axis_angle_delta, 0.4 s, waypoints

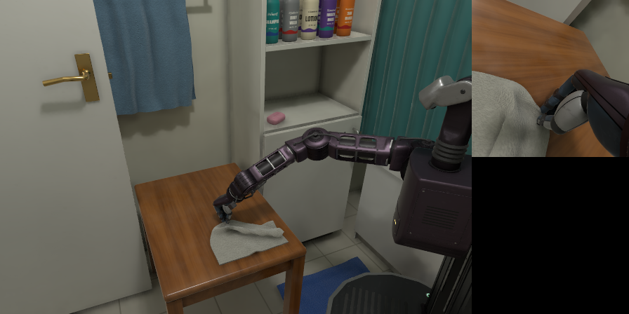R 653 -17 514, -6 1 -100, 99 -16 -6, 3, tips 13 23 105, 17 38 104, 3 39 106, -10 38 102, -24 40 92. Camera 239 829 1299, 34 -80 -49, -92 -38 -2

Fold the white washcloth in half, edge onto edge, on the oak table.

position: -0.3 0.0 1.4; rotation: -0.25 -0.17 0.95 2.1; gripper: 0.0; thumb: 0.1 1.6 -0.4; index: 0.0 -0.6 -0.3; middle: 0.1 -0.4 -0.2; ring: 0.0 0.1 0.0; little: 0.0 0.0 0.0
